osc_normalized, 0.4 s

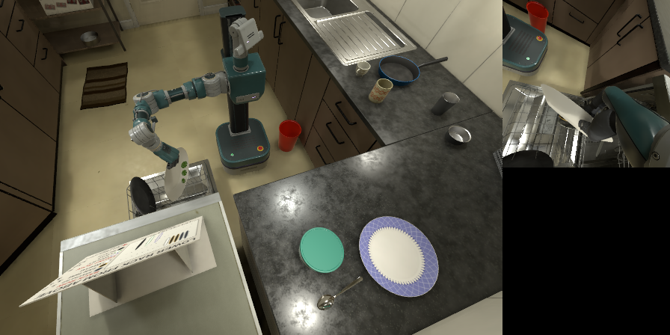R 426 -443 788, -6 -30 -95, 30 91 -30, 0, tips 16 37 123, 21 49 124, 6 48 123, -12 47 122, -27 49 109. Base. Camera 1053 -223 1729, -46 13 -88, 26 97 1

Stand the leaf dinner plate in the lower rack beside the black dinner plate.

[-0.180, -0.554, -0.338, -0.090, 0.020, 0.334, 1.00, 0.000, 0.000, 0.000, 0.000, 0.000, 0.000, -0.003, -0.017, -0.008, 0.000, 0.000, 0.000, 0.000, 0.000, 0.000, 0.000, 0.000, 0.000]
